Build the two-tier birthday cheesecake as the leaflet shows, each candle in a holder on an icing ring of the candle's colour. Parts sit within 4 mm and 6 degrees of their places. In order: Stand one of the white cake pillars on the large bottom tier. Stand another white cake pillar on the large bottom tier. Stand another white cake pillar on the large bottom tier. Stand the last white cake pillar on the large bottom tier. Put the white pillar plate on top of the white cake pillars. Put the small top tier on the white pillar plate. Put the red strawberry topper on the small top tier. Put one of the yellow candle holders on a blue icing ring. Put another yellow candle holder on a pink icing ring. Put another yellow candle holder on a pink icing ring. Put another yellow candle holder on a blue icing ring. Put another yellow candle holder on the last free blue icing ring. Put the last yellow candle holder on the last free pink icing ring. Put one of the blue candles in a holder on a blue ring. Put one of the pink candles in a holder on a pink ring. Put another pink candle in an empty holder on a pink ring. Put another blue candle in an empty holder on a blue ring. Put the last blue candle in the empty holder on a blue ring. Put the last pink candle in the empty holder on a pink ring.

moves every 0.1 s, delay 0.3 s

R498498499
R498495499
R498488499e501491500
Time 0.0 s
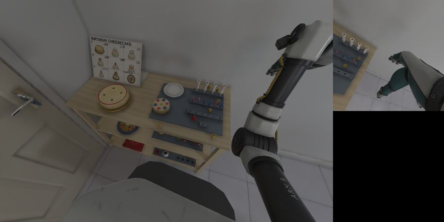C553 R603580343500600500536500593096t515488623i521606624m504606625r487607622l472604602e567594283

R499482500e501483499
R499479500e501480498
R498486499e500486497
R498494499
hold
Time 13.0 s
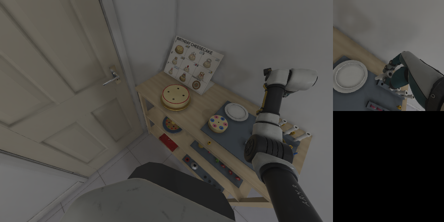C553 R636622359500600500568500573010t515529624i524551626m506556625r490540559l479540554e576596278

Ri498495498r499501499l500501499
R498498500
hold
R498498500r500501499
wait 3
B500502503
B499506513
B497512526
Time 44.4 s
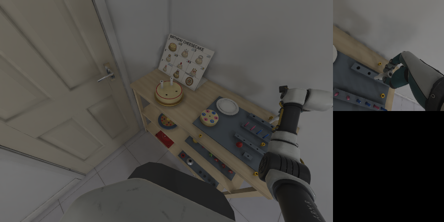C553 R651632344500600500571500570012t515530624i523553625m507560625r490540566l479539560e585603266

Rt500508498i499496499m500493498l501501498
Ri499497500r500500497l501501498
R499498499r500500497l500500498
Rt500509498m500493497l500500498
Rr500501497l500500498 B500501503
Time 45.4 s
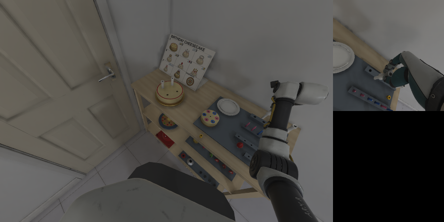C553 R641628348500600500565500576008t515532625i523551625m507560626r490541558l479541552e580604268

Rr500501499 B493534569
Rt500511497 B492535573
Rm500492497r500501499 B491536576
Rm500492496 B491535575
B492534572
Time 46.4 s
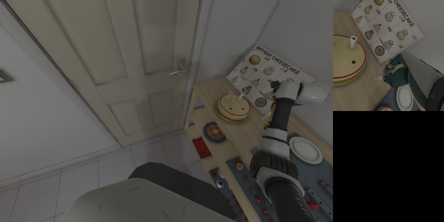C553 R641628347500600500565500576008t515533624i523551625m506560625r490543556l478542551e581604267

B499504509
hold
hold
hold
hold
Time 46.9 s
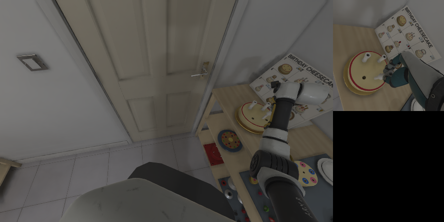C553 R642628347500600500565500576008t515533624i523551625m506560625r490543556l478542551e582604267

hold
hold
hold
hold
R494497502500499499500
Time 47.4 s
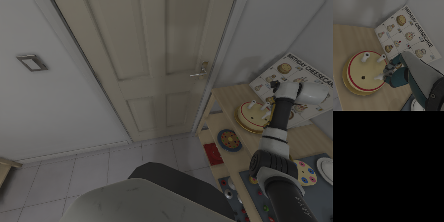C553 R641628348500600500565500576008t515533624i523551625m506560625r490543556l478542551e580604268

R487497505499498498500
R476497508499496496500
R470499510499494495500t499510497
R473503508499495496500
R483506505499497497500
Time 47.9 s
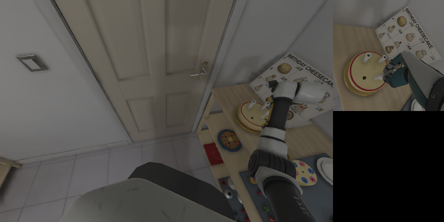C553 R639628349501600500564500577008t515533624i523551625m506560625r490543556l478542551e579604269

R492505502
hold
hold
hold
hold
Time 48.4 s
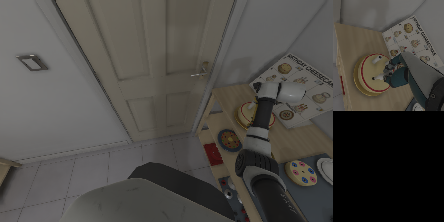C553 R630630352507600498558497581008t515533624i523551625m506560625r490543556l478542551e571607270

R498501499500500499500
R497504498
R498507498
R499506499
R499508499
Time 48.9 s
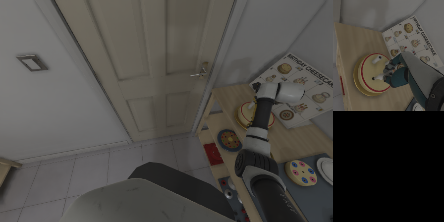C553 R629631352508600498559497581008t515533624i523551625m506560625r490543556l478542551e571608270

R498509499
R498506499
hold
hold
R499506500
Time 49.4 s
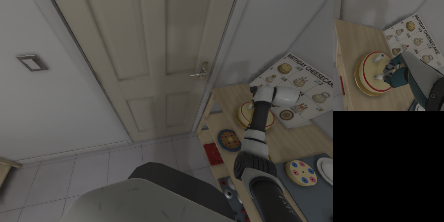C553 R629636352508600498559497581008t515533624i523551625m506560625r490543556l478542551e570609269

R499515501499500500500i500499499m499491496
R499519501
R499515500
R499510499
R499505500t500508498m500493497
Rt500503499i500499500m500498499
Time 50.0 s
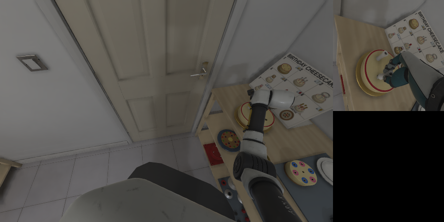C553 R629641352508600497558498581008t515533624i523551624m506560625r490543556l478542551e570610268

Rt500499500i500501500m500501500
Rt500497500i500503500m500503500
Rt500495500i500506500m500505500
Rt500487499i501518500m500513499r500500503l501498502
Rt500489500i500518501r500499503l500499503
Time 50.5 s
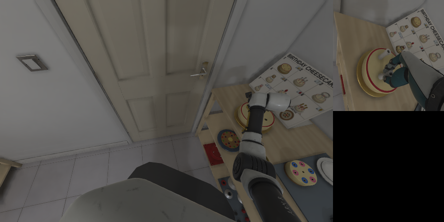C553 R630645353508600497559498581009t515532624i523551625m506561626r490543556l478542551e569610268

Rt500495500i500514501m500506500r500498507l501498506
Rr500499504l500499504
hold
Rr500500502l500500502
hold
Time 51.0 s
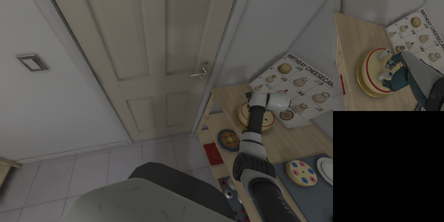C553 R630645353508600497559498581037t515520624i524570625m506574625r490541559l478540554e569610268

Rr500500502
R499493499r500500502l500500502
R499487499
R500477499
R501470498r500499501
R506471495500501500500
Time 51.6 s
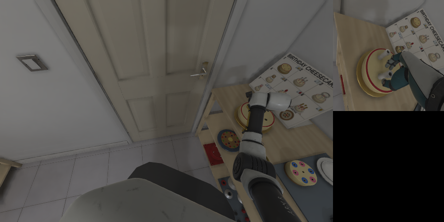C553 R630643353508600497559498581036t515522624i524572625m506572625r490541565l478540559e569610268

R513478492500503500500t500498500i500502500m501502500
R522488488500505501500
R528494486501505502500i500502500l501499500
R526498486501505502500
R520498489500504501500
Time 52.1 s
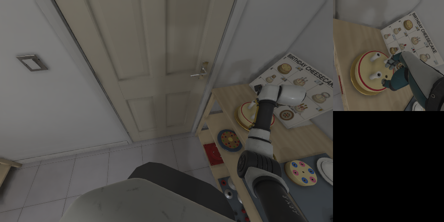C553 R634632350508600497561497579037t515521624i524573625m506573625r490540566l478540560e573608269

R510498494
hold
hold
R498498499
hold
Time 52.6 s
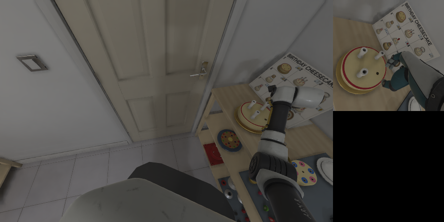C553 R644632346505600497566499575039t515520624i524574625m507574625r490540566l479539560e580605267

B500499497
B501494488
B502487474
B503481461
B503475449
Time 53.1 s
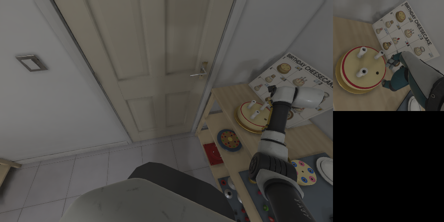C553 R644632345505600497566499575039t515520624i524574625m507574625r490540566l479539560e580605267

B503469438
B503466431
B504464426
B504463425
B503463425
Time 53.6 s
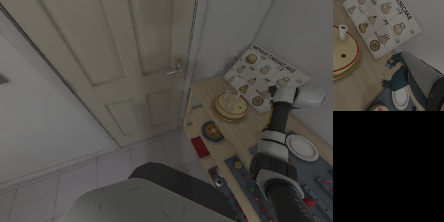C553 R645632345505600497566499575039t515520624i524574625m507574625r490540566l479539560e578605268

B503465427
B503468433
B503472443
B503477454
B502484466
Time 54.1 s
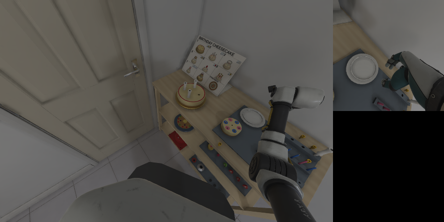C553 R644632345505600497566499575039t515520624i524574625m507574625r490540566l479539560e577606268

B501490479
hold
hold
hold
hold
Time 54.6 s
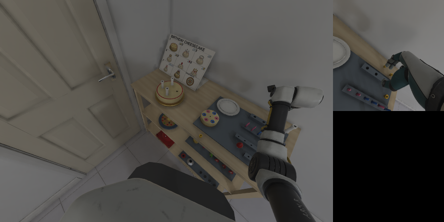C553 R643632346505600497566499575039t515520624i524574625m507574625r490540566l479539560e578606267

hold
hold
hold
hold
hold
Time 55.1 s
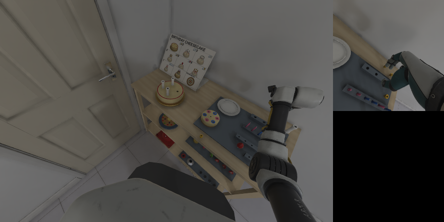C553 R644632345505600497566499575039t515520624i524574625m507574625r490540566l479539560e580605266

R503498496500501500500
R509499492500502500500
R519501487501504501500
R526503483501506502500
R535504477502508502500
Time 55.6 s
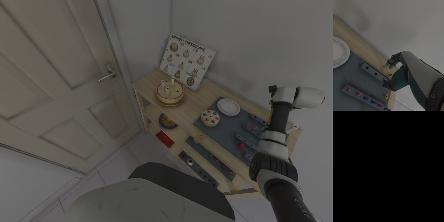C553 R645632345505600497566499575039t515520624i524574625m507574625r490540566l479539560e581605266

R539504474502509502500
R537506475502508501500
R531507479501507501500
R522508485501505501500
R513507491501503500500
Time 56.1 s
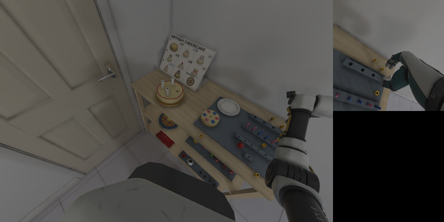C553 R662635335501600499575500566039t515520624i524574625m507574625r490540566l479539560e589603261

R505504495
hold
R499498499500500500500
hold
hold
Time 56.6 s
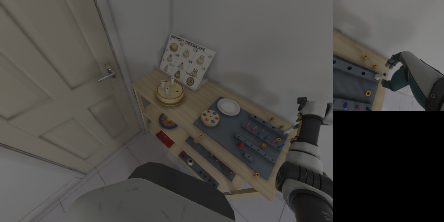C553 R671639329500600500579500561039t515520624i524574625m507574625r490540566l479539560e595601258

R498503499
R497510500
R497516500
R498517500
R498514500
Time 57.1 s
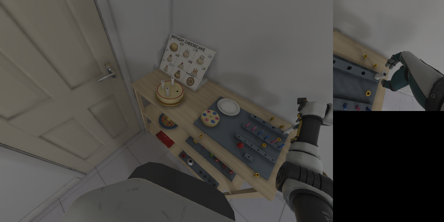C553 R671640329500600500579500561039t515520624i524574625m507574625r490540566l479539560e595601258

R498510500
R498504499
hold
hold
Rt500505500i500495500m500495500
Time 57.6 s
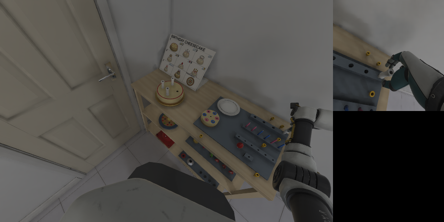C553 R670648330500600500579500561039t515520624i524574625m507574625r490540566l479539560e593601259

hold
Rt500505500i500495500m500495500
Rt500504500i500495500m500494500
Rt500504500i500495500m500495500
Rt500504500i500495500m500494500
Rt500504500i500495500m500494500
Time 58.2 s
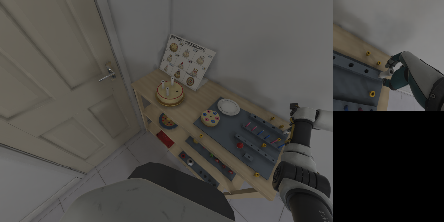C553 R670648329500600500579500561030t515524624i524569625m507570625r490540566l479539560e593602258

Rt500504500i500495500m500494500
Rt500504500i500495500m500494500
Rt500499500i500494500m500499500
R499497500t500499500i500494500
R499493500i500494500
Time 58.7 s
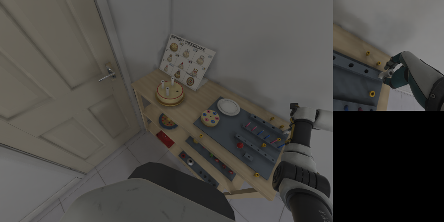C553 R670648329500600500579500561017t515529624i524562626m507561626r490540566l479539560e593602258

R498487499i500494500
R497476498t500506499i499498499m499497499
R494468497t500510498i499497498m499494498r500501498l500500498
R487465495500498500500t500508498m500495498r500500497l500500497
R478469493500495500500t500507498m500495498
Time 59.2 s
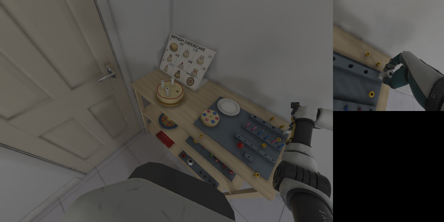C553 R670646330500600500579500561014t515528625i524554626m507560626r490540566l479539560e593601258

R467475491499493500500t500507498i499497499m500494498r500500497l501500497
R458479490499491501500t500508498r500500497
R454481490500490501500t500509498m500493497l501501498
R457482491500491501500t500511498i499496499r500500497l500501498
R466486493500493501500t500511497m499492496l500500498
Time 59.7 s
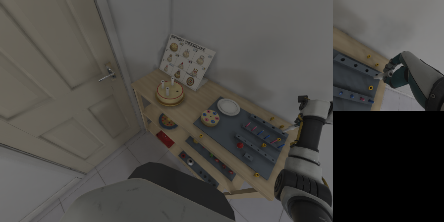C553 R662632327501600500576499565010t515531624i523553625m506559626r490540563l479539557e593606252

R476490495500495501500r500500497l500500498
R487495497499497501500r499501498l500501498
hold
hold
R499498500r500501499l500501499
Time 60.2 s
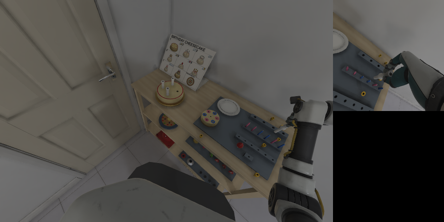C553 R644624323500600501566499575009t515532624i523552625m506559626r491540559l479539553e590613245

hold
B501501503
Rr500501499 B503503511
B506507523
B509511536
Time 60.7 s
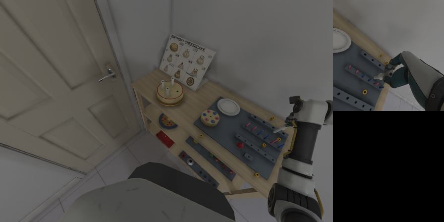C553 R643624323500600500565500576009t515532624i523552625m506559626r490541557l478541551e590613245

R497498503500500499500 B513514548
B515516557
B517519566
B518522572
Rt499510497i500498499r500501500 B519523576
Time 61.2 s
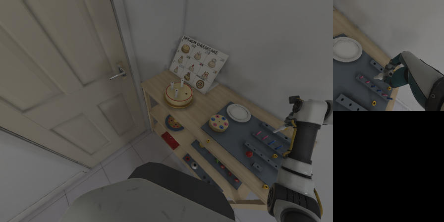C553 R643624323500600500565500576009t515532624i523552625m506559626r490542556l478541551e589613246

B520523577
R498498499 B520523577
B519523576
B518521571
B516519563
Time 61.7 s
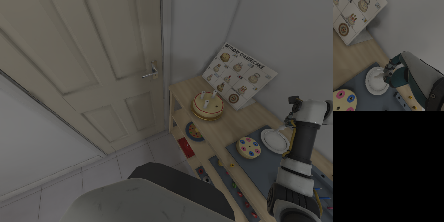C553 R643624323500600500565500576009t515532624i523552625m506559626r490543556l478541551e589613245

B514517556
B511513545
B509509534
B506506522
hold
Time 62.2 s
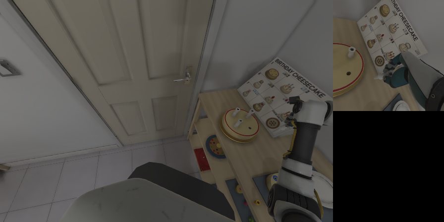C553 R643624322500600500565500576009t515532624i524552625m506559626r490543556l478541551e590613243

hold
hold
hold
hold
Rt498510497m500491496
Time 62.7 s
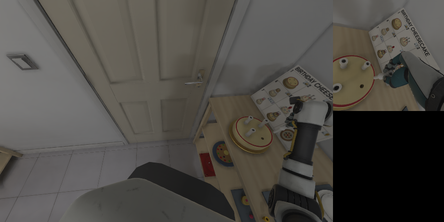C553 R643624322500600500565500576009t515532624i523552625m506559626r490543556l478541551e590613244

hold
hold
Rt498507498i500501500m500492496
hold
Rt499507498
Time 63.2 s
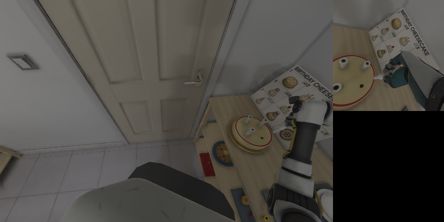C553 R643624323500600500565500576009t514532624i523552625m506559626r490543556l478541551e590613245

R495499499500499499500i500499500
R489500498499498498500
R479503497499496496500t499505499i500499500m500493497
R468506495498494494500t500505499m500494498r500500501l500500501
R466510494498493493500t500507498m499493497
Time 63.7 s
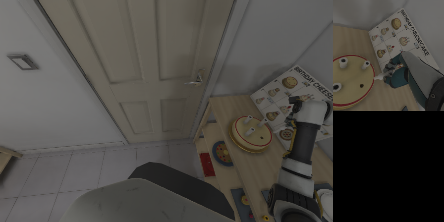C553 R643624323501600500565500576010t514532624i524553625m506559626r490543556l478541551e589613245

R474511495498495495500t501508498
R486509497499497497500
R495504499t500506499
Rt500505499m500494498
R499499500r500499501l501499501
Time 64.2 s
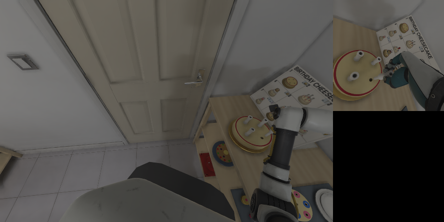C553 R631629321510599498558496582010t514531624i524552625m506559626r490543557l478541552e578621242

Rr500499502
Rl501499502
R498502500500500501500
R498506500t500507498m500494497
R499507499499500501500t500508498m500493497r499500499l500501499
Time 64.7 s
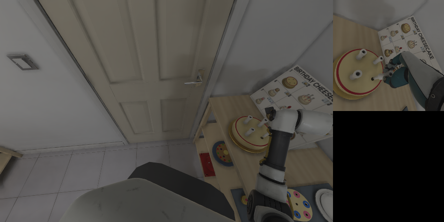C553 R630630320511599497557496582010t514531624i524552625m506559626r490542558l479541553e577622241

R499506499r499501498
R499507500500500500500l500501498
R498509500r500501498
hold
R499501499
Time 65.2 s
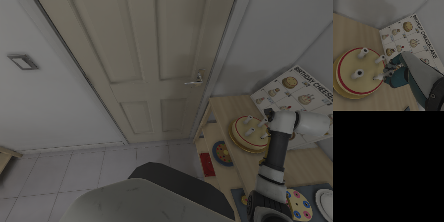C553 R629633320509600497557497582009t515531624i524552625m506559626r490542558l479541553e577622241

hold
hold
hold
R499506500501500500500
R499514499
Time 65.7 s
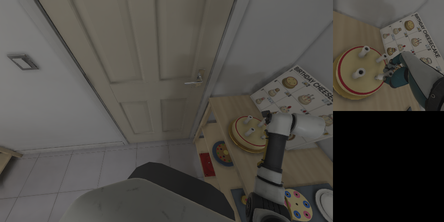C553 R629636320509600497557497582009t515531624i524552625m506559626r490543557l478541552e576623240

R499518499
R499515500
R499510500
R498505499t500506498m500494497
R498501499t500502500m500498499
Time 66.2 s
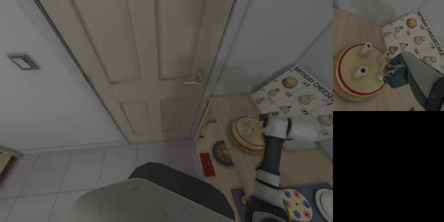C553 R630642320509600498557497582009t515531624i524552625m506559626r490543557l478541552e575624238

Rt500499500i500501500m500501500
Rt500497500i500504500m500503500
R499499500t500495500i500506500m500505500
Rt500487499i500519500m500514499r500500503l500500502
Rt500490500m500511500r500500504l500499503
